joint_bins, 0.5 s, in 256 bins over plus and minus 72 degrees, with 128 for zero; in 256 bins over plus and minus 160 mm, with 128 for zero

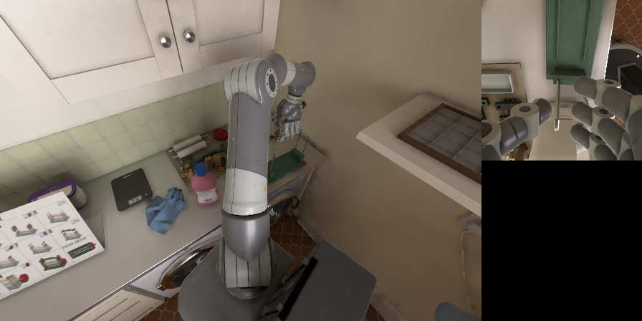R joints 46 42 -36 79 2 91 85, 305 -549 254, 5 16 -99, -95 31 0, 21, tips 0 -24 176, 30 21 178, 0 21 178, -30 22 178. Torso joints 906. Base. Head -49 49. Camera -9 98 862, 43 -49 -76, -75 -66 0

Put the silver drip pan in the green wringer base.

125 137 140 118 119 119 97 121 128 108 128 128 148 128 128 148 128 128 148 128 128 128 128 128 128 128
